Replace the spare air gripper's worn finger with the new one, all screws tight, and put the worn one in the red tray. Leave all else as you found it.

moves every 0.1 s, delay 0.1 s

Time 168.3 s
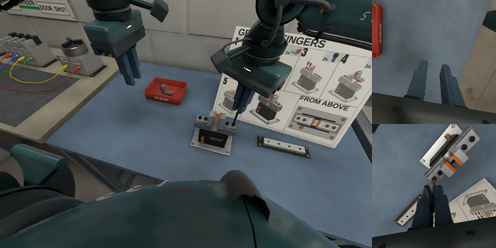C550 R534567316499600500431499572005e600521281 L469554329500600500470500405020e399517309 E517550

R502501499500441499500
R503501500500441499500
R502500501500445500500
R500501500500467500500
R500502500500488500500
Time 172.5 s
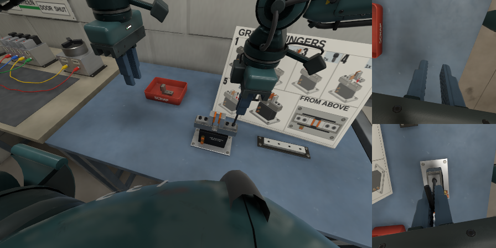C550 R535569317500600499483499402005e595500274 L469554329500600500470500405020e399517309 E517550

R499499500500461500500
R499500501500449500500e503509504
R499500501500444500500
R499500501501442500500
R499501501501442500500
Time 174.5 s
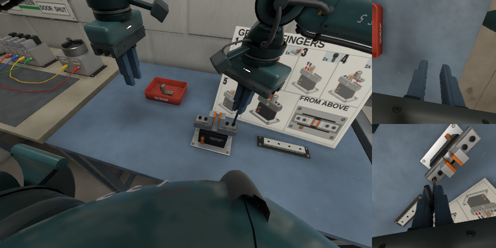C550 R533568316499600500431499572005e600523281 L469554329500600500470500405020e399517309 E517550

R502501500500442500500
R501501500500442500500
R501500500500446499500
R501501500500466499500
R500502500500488500500
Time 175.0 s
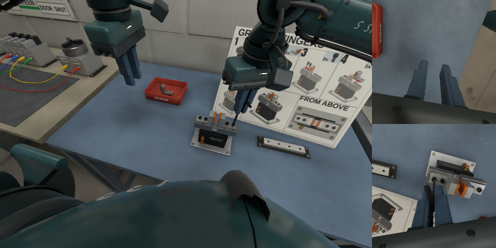C550 R535568316500600499404500472005e600527282 L469554329500600500470500405020e399517309 E517550

R500502500
R500503500
R500504501
R500504501
R500502501
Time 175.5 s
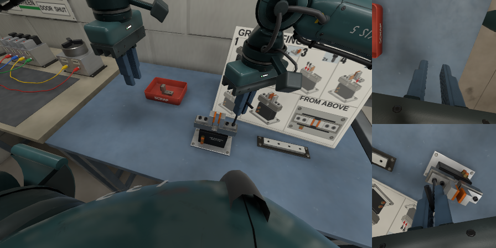C550 R535569316500600499407500462005e600528282 L469554329500600500470500405020e399517309 E517550

hold
hold
R499503501500525500500e500495499
R499503501500549500500
R499503501501558500500
R499503501501559500500
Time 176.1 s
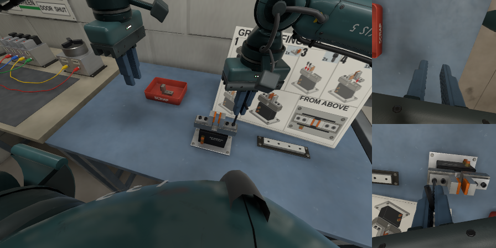C550 R534569316500600499400500508005e600526282 L469554329500600500470500405020e399517309 E517550

R499503501500559500500
R500503502500559500500
R500504502500559500500e500491498
R500504502501560500500
R500504502501560499500
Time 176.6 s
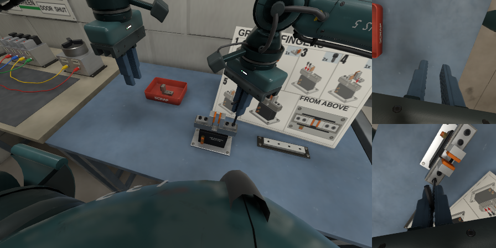C550 R533570316499600500463500593005e600523282 L469554329500600500470500405020e399517309 E517550

R500503502500559500500
R501504502500559500500
R501504502500559500500
R501503502500559500500e499490497
R501503502500560500500
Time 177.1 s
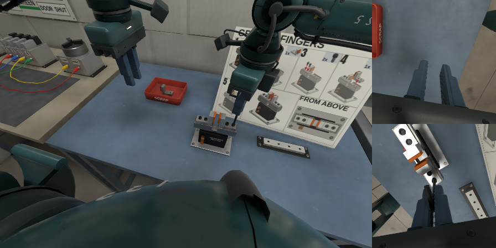C550 R534570317500600500567500574005e599519281 L469555329500600500470500405020e399517309 E517550

R501503501500560500500
R501503501500559500500
R502503501500559500500
R502503500500559499500e498487496
R502503500500559499500
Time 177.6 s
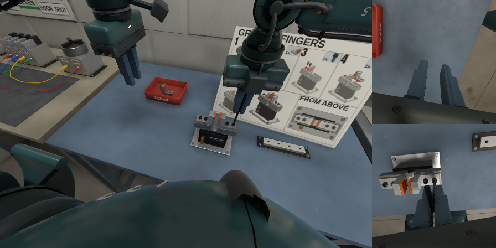C550 R534570318500600500596500473005e599513279 L469554329500600500470500405020e399517309 E517550

R501503499500560499500
R501503499500559500500
R501503499500559500500
R500503499500559500500e495485495
R500502499500555499500
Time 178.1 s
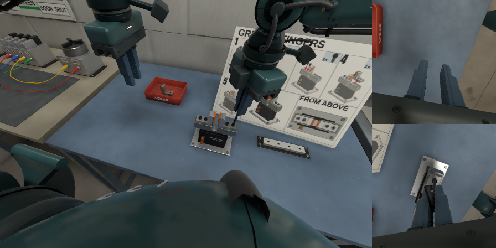C550 R535570317500600500518500402005e598506276 L469554329500600500470500405020e399517309 E517550

R501501499500532499500
R501498500500508500500
R501496500500497500500
R501494500500492500500
R500496501500478500500
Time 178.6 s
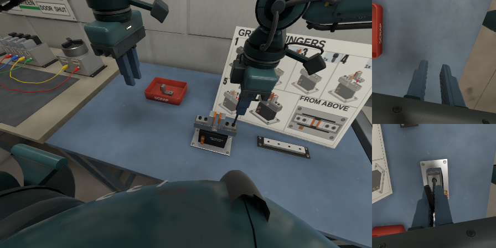C550 R535569317500600500484500401005e596502275 L469554329500600500470500405020e399517309 E517550

R499499501500461500500
R499500501500450500500
R499500501500445500500
R499500501500442500500
R499500501500442500500
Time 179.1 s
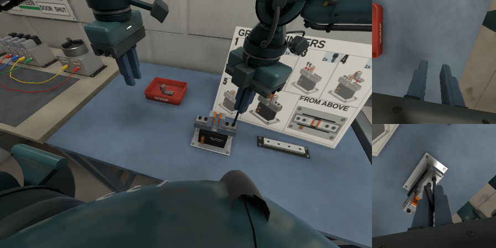C550 R535568317501600500563499422005e598507277 L469554329500600500470500405020e399517309 E517550

R499500501500441500500
R498500500500441500500e501509503
R498500500501442500500
R498500500500441500500
R499500500500442500500
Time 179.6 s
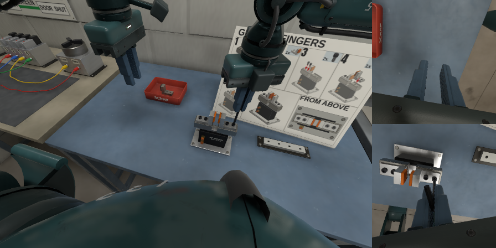C550 R534567318500600501598499522005e599513279 L469554329500600500470500405020e399517309 E517550

R499500499500442500500
R499500499500442500500e501507502
R499500499500442500500
R499500499500441500500
R500501499500441500500
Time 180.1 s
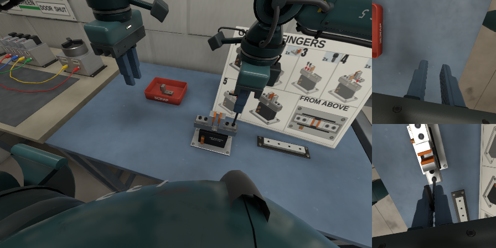C550 R533568317500600501524499597005e599519281 L469554329500600500470500405020e399517309 E517550

R500501499500442500500
R501501499500442500500
R501501499500442500500
R501500499500441499500e500505501
R502500499500441499500
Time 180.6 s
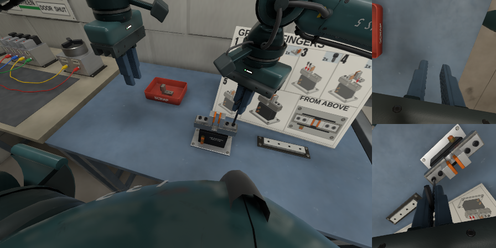C550 R534568316499600500424499564005e600524282 L469554329500600500470500405020e399517309 E517550

R502500499500441500500
R502500500499442500500
R501501500500446500500
R500501499500466500500
R500502499500488499500
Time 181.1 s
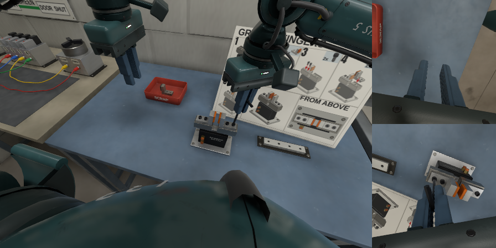C550 R535568316499600499406499466005e600528282 L469554329500600500470500405020e399517309 E517550

R500503500
R500503500
R500504501
R500505501
hold
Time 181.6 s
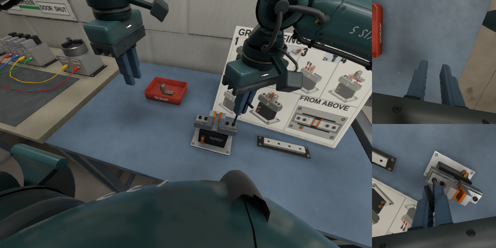C550 R535569316500600499408500462005e600529283 L469554329500600500470500405020e399517309 E517550

hold
R500503500500525500500e502495498
R499503500500550500500
R499503500500558500500
R499503501500559500500
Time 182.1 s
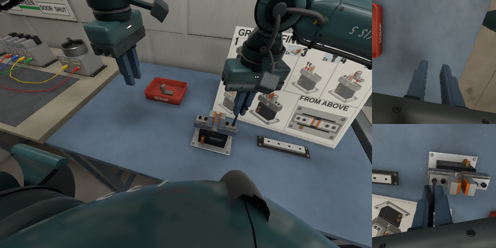C550 R534570316500600499400500508005e600527282 L469554329500600500470500405020e399517309 E517550

R499503501500559500500
R499503502500559500500
R499503502500560500500
R499503502500560500500e500491498
R500503502501559500500
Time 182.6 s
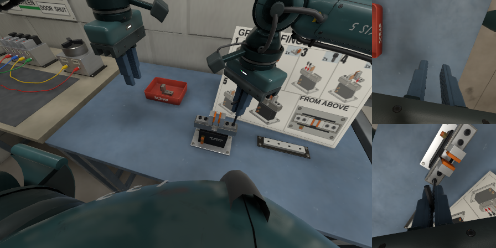C550 R533570316499600500464500593005e600525282 L469554329500600500470500405020e399517309 E517550

R500503502501559500500
R500503503500559500500
R500503503500559500500
R501503502500560500500
R501503502501559500500e500490497
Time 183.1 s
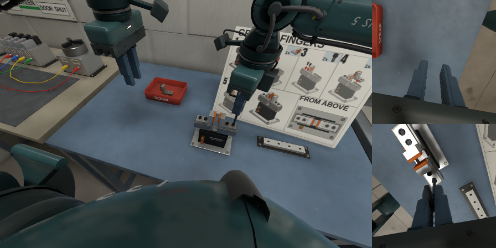C550 R533570318500600500567500574005e599520281 L469554329500600500470500405020e399517309 E517550

R501503501501559500500
R501504501500559500500
R501504500500560500500
R501504500500560500500
R501504499500559500500e499487495
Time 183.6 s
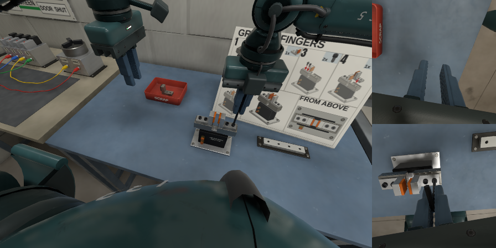C550 R534570318501600501596500472005e599515280 L469554329500600500470500405020e399517309 E517550

R501503499500559500500e499487495
R501503498500559500500
R501503498500559500500
R501503498499560500500
R501503498499555500500
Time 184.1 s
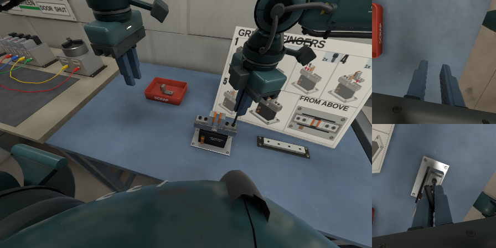C550 R535570317501600500518500402005e598509277 L469554329500600500470500405020e399517309 E517550

R500501499499531500500
R500499499500507500500
R500497499500497500500
R500495499500492500500
R500495500499477500500
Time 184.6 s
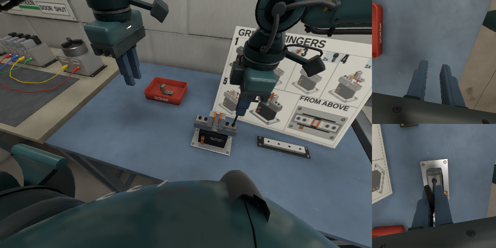C550 R535569316500600500484500401005e598506276 L469554329500600500470500405020e399517309 E517550

R500498501500461500500
R500500502500451500500
R500500502500445500500e501509504
R499500502500442500500
R499500501500442500500
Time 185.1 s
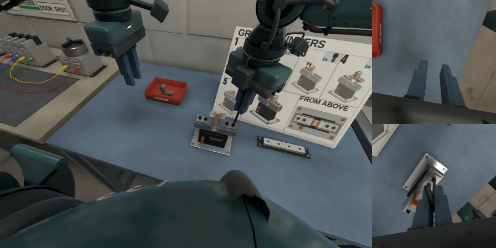C550 R535568317500600500563500422005e599510277 L469554329500600500470500405020e399517309 E517550

R499500501501442500500
R499500501500441500500
R498500500500441500500
R498499500500442500500
R499500499500442500500e500507502
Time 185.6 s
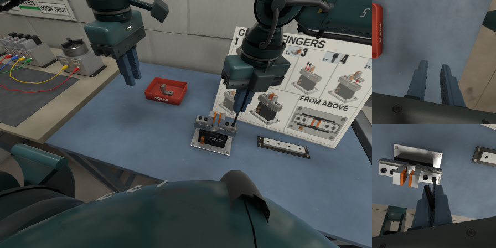C550 R534568317500600500598500522005e599516280 L469555329500600500470500405020e399517309 E517550

R498500499500442500500
R498500499500441500500
R499500499500441500500
R499500498500442500500
R500500498500442500500
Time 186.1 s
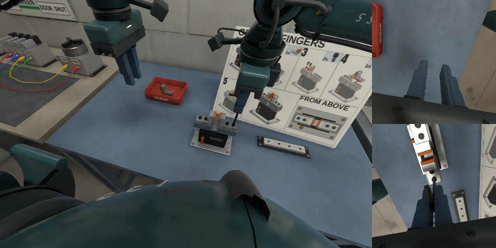C550 R533568317500600501523499597005e599521281 L469554329500600500470500405020e399517309 E517550

R500500499500441500500e501506501
R501501499500442500500
R501501499500442500500
R500501499499441500500
R500500499500442500500
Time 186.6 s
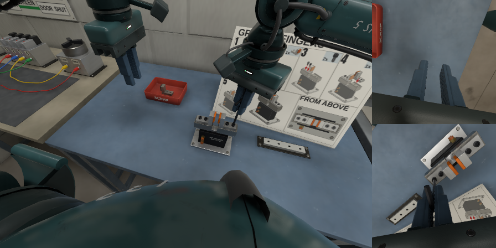C550 R534568316499600500423499564005e600525282 L469554329500600500470500405020e399517309 E517550

R501500499500442500500
R502500499500441499500e500500500
R502500500500445499500e502490497
R501501501500466500500
R501503501
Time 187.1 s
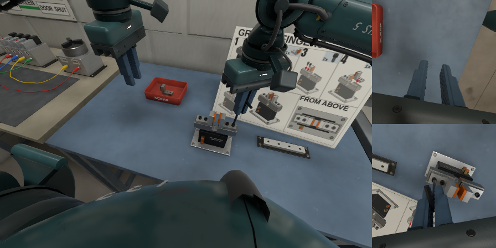C550 R535568316500600499406500466005e600526282 L469554329500600500470500405020e399517309 E517550

R501504501500498500500
R500503500
R500503500
R500505500
hold
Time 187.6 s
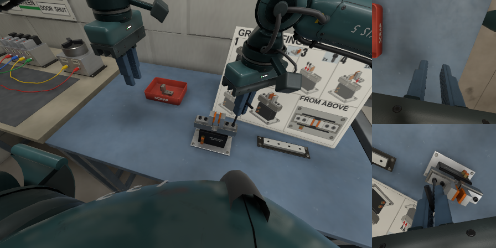C550 R535569316500600500408500462005e600527282 L469554329500600500470500405020e399517309 E517550

hold
R499503500500523500500
R499503499500546500500
R499503499500555500500e501493498
R499503500500555500500
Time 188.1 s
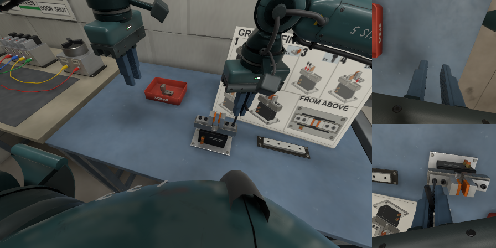C550 R534570316500600500400500505005e600526282 L469554329500600500470500405020e399517309 E517550

R499503500500555500500
R499503500500555500500
R500503501499555500500
R500503501499555500500e498492499
R500504501500555500500
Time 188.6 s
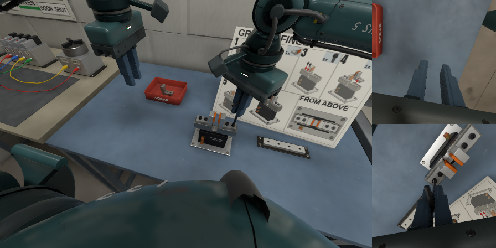C550 R533570316499600500453500588005e600522281 L469555329500600500470500405020e399517309 E517550

R500504501500555500500
R501504501500555500500
R501504502500555500500e499491498
R502504501499555500500e499490497
R502503501499555500500
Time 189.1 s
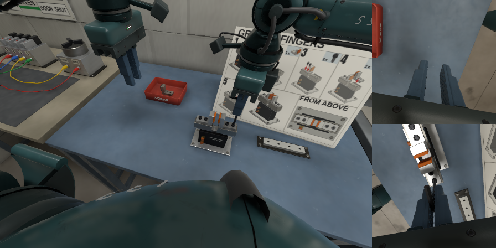C550 R533570317499600501551500586005e600518280 L469554329500600500470500405020e399517309 E517550

R502503501500556499500
R502503500500556499500
R501503500500555499500
R501503499499555500500
R501503499499555500500e498488496
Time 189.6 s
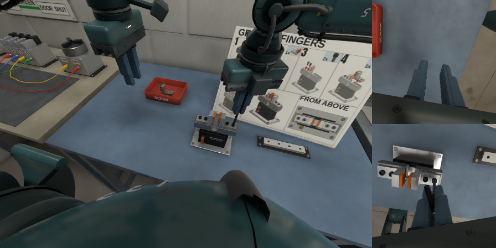C550 R534570318500600501600500499005e599512279 L469554329500600500470500405020e399517309 E517550

R501503499499553500500
R501503499499544500500
R501503499500534500500
R501503499500529500500
R501503499499528500500
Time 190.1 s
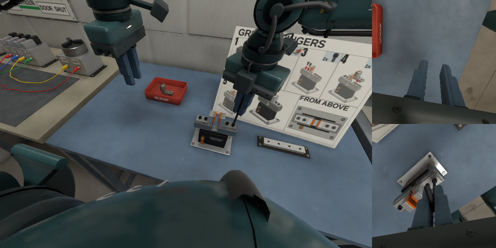C550 R535570317500600501568500427005e598507277 L469554329500600500470500405020e399517309 E517550

R501503499499528500500
R500504499499528500500
R500504499500528499500
R500503499500529499500
R500503499499529500500
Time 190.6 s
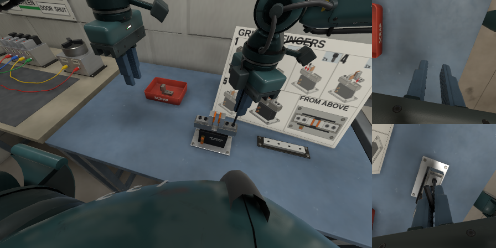C550 R535570317501600500522500403005e597504276 L469554329500600500470500405020e399517309 E517550

R500503499499527500500
R500500500500497500500
hold
hold
hold
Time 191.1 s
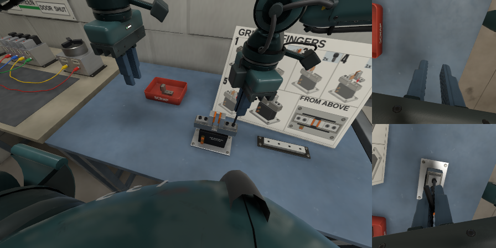C550 R535570317501600500509500400005e596503275 L469554329500600500470500405020e399517309 E517550

hold
R500499500500497500500
R500497500500494500500
R500494500500494500500
R500492501500496500500
R499487501500498500500
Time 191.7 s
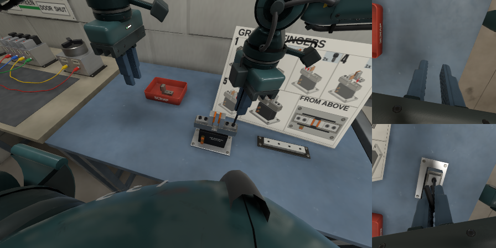C550 R535569317501600500516500401005e597503275 L469554329500600500470500405020e399517309 E517550

R498482500500499500500
R498478500500497502500
R498477500500493504500 L501500500500500499505
R497483499500484509500 L507499498500498496500
R496491498501475513500 L515499495500496492500
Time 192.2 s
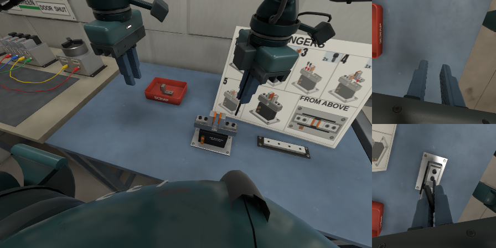C550 R534559317498600500523501403005e597501273 L469554329500600500470500405020e399517309 E517550

R495495499504467518500 L529498491500493486497
R493496499508461522500 L542496487500491479500
R492496499512459524500 L550494484499490475500
R492495500515460524500 L553493483497489474500e500504502
R492494500517464523500 L552494483496489474500e501503502
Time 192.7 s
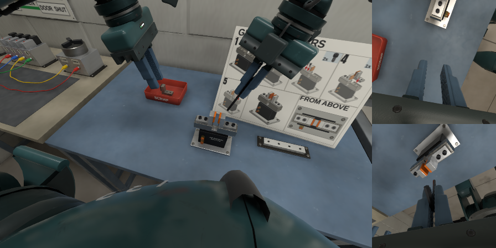C550 R531555316463593499572528436005e609515271 L487552324530595502485507401022e399519310 E517550

R493495499519468521500 L548495484496490475500e501505503
R495496499518474518500 L540495486496492478500e504506504
R496497499515480514500 L532495489497495483500e504503504
R497498499510487510500 L522496492498497488500
R499499500506493506500 L512497495498498493500
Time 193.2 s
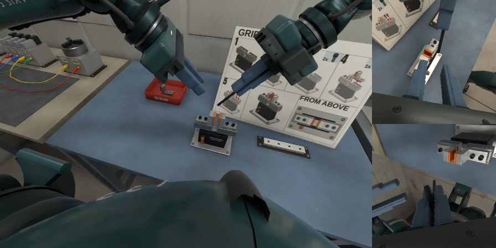C550 R527552316433575497575566496005e617531268 L511550316565576504503502400022e401521312 E517550

R500500500503497503500 L505499498499499496500
R499500500
L500500500
hold
L501501500500500500496
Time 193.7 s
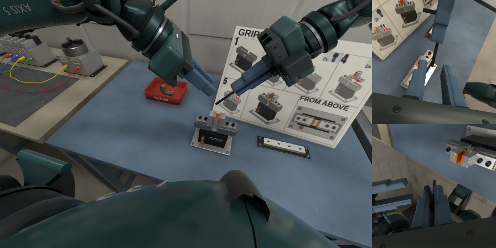C550 R527552316429571497571571504005e617534267 L514549314571571504505500400022e401521312 E517550

L505505500
L510511500
L514516500500500500506
L516518500
L513514501
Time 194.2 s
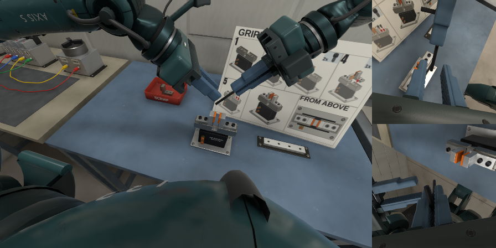C550 R527552316429571497571571504005e617534267 L518553314571571504505500400022e404522315 E517550

L509508501
L504504501
L502502500
L502501499
hold
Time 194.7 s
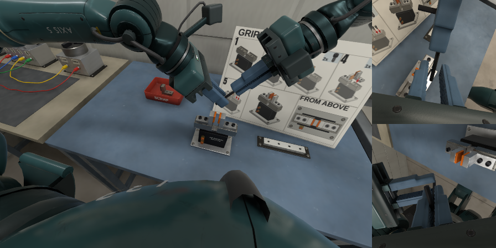C550 R527552316429571497571571504005e617534267 L522558315571571504505500400018e409522318 E517550

hold
L500500500500500500482
hold
hold
hold
